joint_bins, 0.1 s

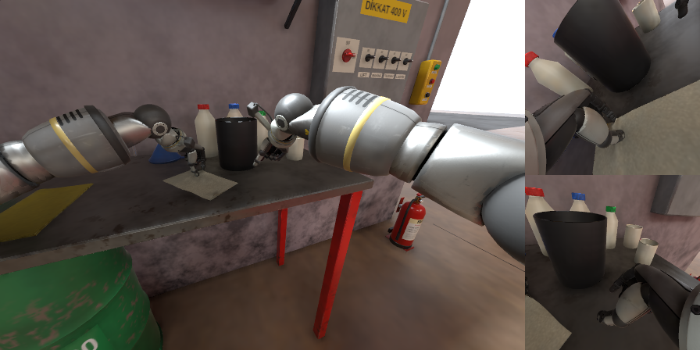R joints 150 -5 -84 59 -108 55 -100, 845 241 961, -3 57 -82, 100 5 0, 23, tips 13 15 105, 13 63 105, 5 36 62, -8 33 55, -18 32 50. L joints -34 106 99 96 71 -65 32, 797 428 916, 12 1 -99, -98 -14 -12, 8, tips 13 -24 105, 13 -53 106, 5 -36 63, -8 -33 56, -18 -33 50. Torso joints 25. Head 24 24. Camera 408 38 1129, 84 37 -41, 41 -91 0

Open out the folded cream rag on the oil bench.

128 128 128 128 128 128 128 72 128 128 128 128 128 128 128 128 128 128 128 128 128 128 128 128 127 128 129 128 128 128 8 128 127 128 128 131 128 128 128 128 128 128 128 128 128 128 128 128 128
